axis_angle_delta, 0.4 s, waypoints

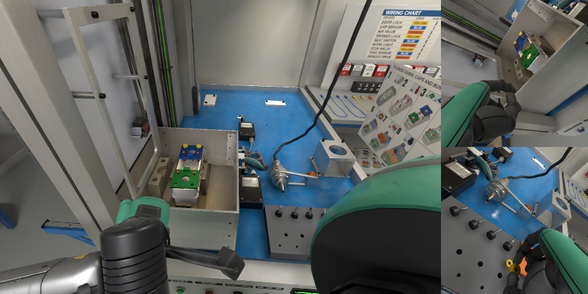R 143 -527 917, 3 2 -100, 76 -64 1, 5, tips 18 32 106, 18 60 108, 7 45 64, -10 43 58, -22 41 52. L 319 -62 1073, 26 25 -93, -83 55 -9, 0, tips 33 -78 95, 29 -110 121, 5 -40 64, -10 -37 59, -22 -38 54. Base. Head -36 36. Camera 83 -51 1437, 65 -47 -60, -58 -81 2

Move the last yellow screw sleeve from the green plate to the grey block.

right position: -5.0 -2.6 -3.3; rotation: -0.06 0.12 -0.99 13.1; gripper: 0.0; thumb: 0.0 0.2 -0.1; index: 0.0 -0.4 -0.1; middle: 0.0 0.0 0.1; ring: 0.0 0.0 0.0; little: 0.0 0.0 0.0
left position: 0.0 0.0 0.0; rotation: 0.16 -0.05 -0.99 0.1; thumb: 0.0 0.0 0.0; index: 0.1 0.1 0.0; middle: 0.0 0.0 0.0; ring: 0.0 0.0 0.1; little: 0.0 0.0 0.0
base: 0.0 0.0 0.0
